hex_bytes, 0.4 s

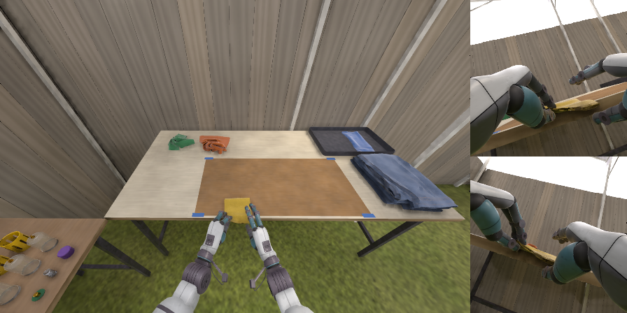R 65 767 346, -39 52 76, 0 -83 56, 87, tips 22 48 154, 33 152 143, 6 158 148. L -35 736 360, 39 51 76, 0 83 -56, 0, tips 21 -49 153, 32 -66 155, 5 -68 154. Base. Head 0 42. Camera 1550, 0 67 74, 100 0 0

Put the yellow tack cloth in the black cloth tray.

7D888785D800800800455800800800800800800800800800800800800800800800FFF800800800800800800800800800800800800800800
